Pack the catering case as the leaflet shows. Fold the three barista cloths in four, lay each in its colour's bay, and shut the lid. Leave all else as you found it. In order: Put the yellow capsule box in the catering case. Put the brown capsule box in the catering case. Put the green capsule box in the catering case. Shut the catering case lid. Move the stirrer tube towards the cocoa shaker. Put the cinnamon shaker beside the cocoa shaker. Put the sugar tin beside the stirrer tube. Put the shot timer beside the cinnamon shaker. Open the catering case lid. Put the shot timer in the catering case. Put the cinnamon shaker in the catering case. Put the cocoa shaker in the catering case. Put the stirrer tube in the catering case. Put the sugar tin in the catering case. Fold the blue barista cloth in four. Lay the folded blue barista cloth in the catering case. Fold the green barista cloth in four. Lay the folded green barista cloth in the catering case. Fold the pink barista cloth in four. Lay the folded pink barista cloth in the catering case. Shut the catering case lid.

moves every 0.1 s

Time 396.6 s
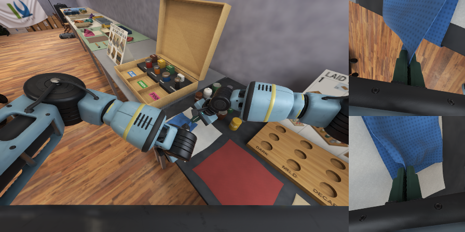C548 R522622346462589524444457570003e603551290 L481621311459581542551558436002e433547303 E500549

R504516494503500503500 L505516492505500504500e522505499
R504514495503500502500 L505515493505500504500e525498499
R504509497502500501500 L503509496503500502500e516497499
hold
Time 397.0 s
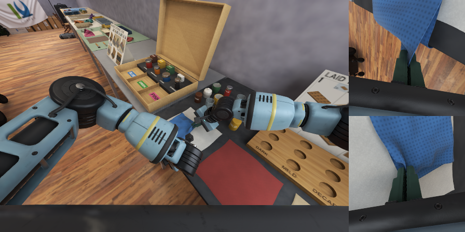C548 R523628344459587528445452569003e606555288 L483627308456576547548565440002e442549302 E500549

hold
hold
hold
hold
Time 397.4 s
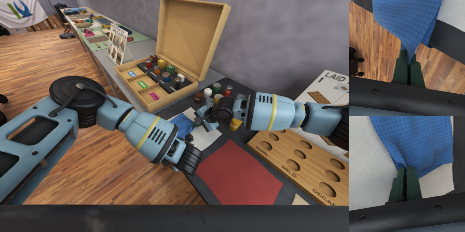C548 R523628344459587528445452569003e606555288 L483627308456576547548564440002e442549302 E500549

hold
hold
R501500501
R502501502
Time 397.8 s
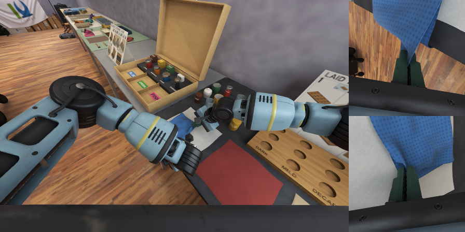C548 R523628344459587528445452569003e606555288 L483627308456576547548564440002e442549302 E500549

R504501503
R504501503
hold
hold
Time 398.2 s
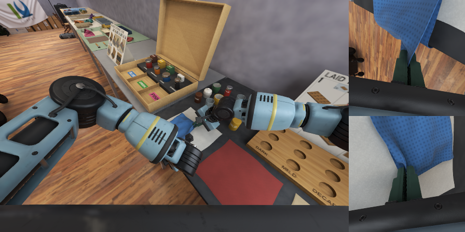C548 R525629346459587528445452569003e606555288 L483627308456576547548564440002e442549302 E500549

hold
hold
R500500500500500500510 L500500500500500500514
L500500500500500500512
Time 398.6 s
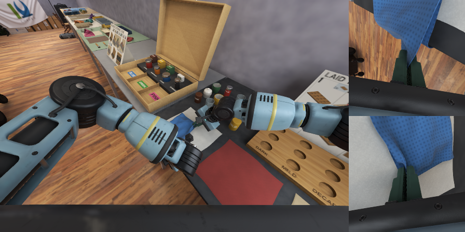C548 R525629346459587528445452569003e606555288 L483627308456576547548564440004e442549302 E500549

hold
hold
hold
hold
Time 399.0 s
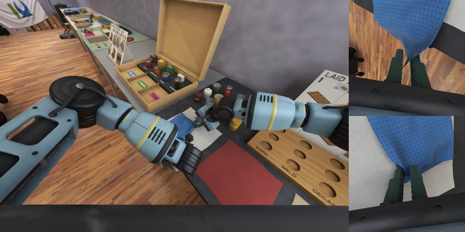C548 R525629346459587528445452569013e606555288 L483627308456576547548564440014e442549302 E500549

hold
R503495499500500500504 L503495498
R505489497 L506490495500500500504
R506487496 L506488493e507491500
